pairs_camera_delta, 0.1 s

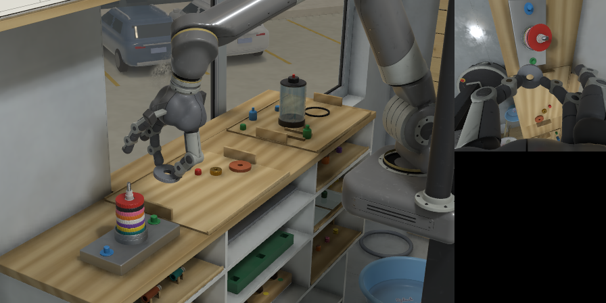R -119 23 1543, -21 84 50, -73 -47 49, 32, tips 0 -26 176, 30 94 176, 0 29 178, -30 108 170. Base. Camera 812, 1 -92 -39

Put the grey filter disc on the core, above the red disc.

position x=-21 y=+8 z=-31 rotation rx=-0.1 ry=-0.2 rz=+0.6 grip=-15 thumb thumb_x=+0 thumb_y=+9 thumb_z=-3 index index_x=+0 index_y=+0 index_z=+0 middle middle_x=+0 middle_y=-16 middle_z=-5 ring ring_x=+0 ring_y=+1 ring_z=-1
